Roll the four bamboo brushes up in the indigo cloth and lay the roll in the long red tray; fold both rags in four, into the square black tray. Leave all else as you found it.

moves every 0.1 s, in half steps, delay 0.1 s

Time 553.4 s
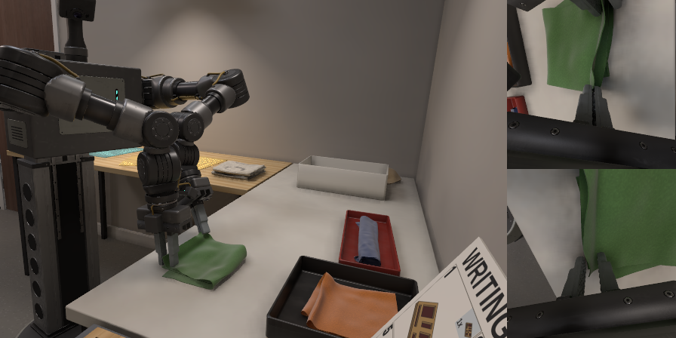C512 R456593425512599494592487462019e397499406 L471585450537580453445559558002e480495523

R505504499497500493500
R505504499496500491495
R505504499496500488500
R507504497496500488497
R507504497496500491500
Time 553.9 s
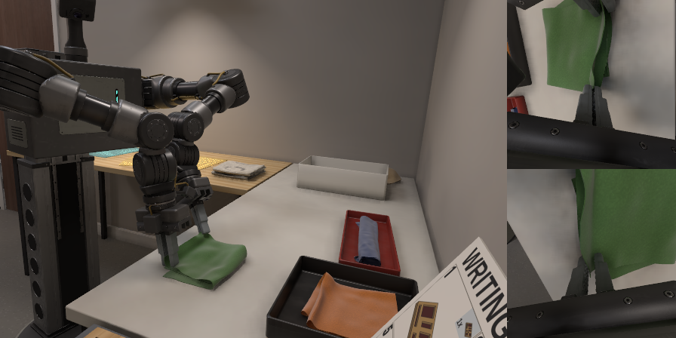C512 R457593424520598491590479463007e395499404 L471585450537580453445559558002e480495523

R505504499497500493497
hold
R501504498499500497505
hold
R500504500500500500495
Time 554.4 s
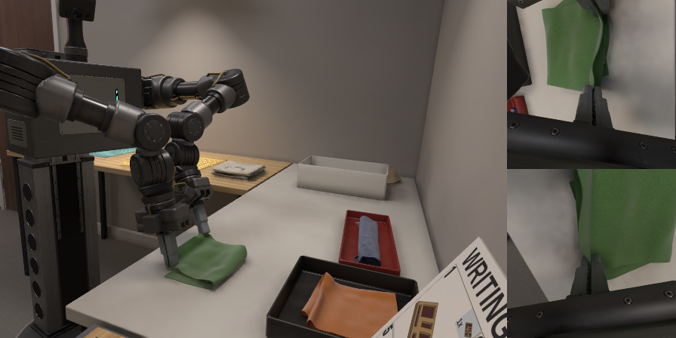C512 R458593424523597490590475463005e395499403 L471585450537580453445559558002e480495523

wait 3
R500504500
hold
R500502500
R500500500
R503498499
hold
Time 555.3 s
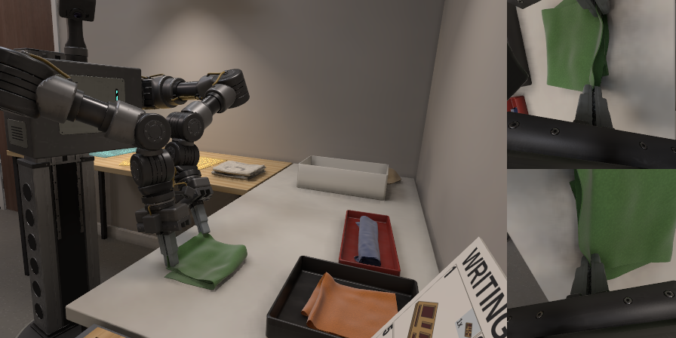C512 R458593424522597490590476463002e395499403 L471585450537580453445559558002e480495523

R502494501503498495500
R502486501509496489500
R503480499511496486500
R502480497512496484500
R501484498511496486500
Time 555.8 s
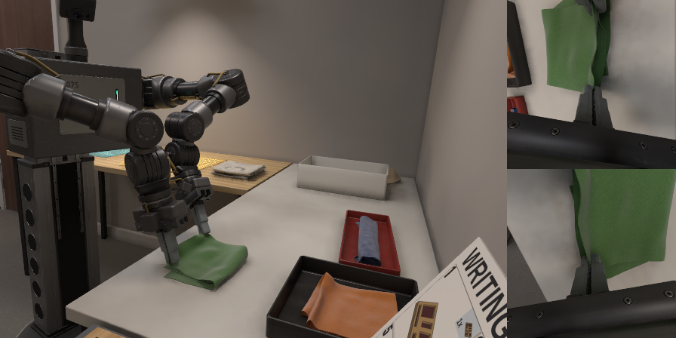C512 R459590424530595496589471464002e389499397 L471585450537580453445559558002e480495523

hold
R500498500
hold
hold
hold
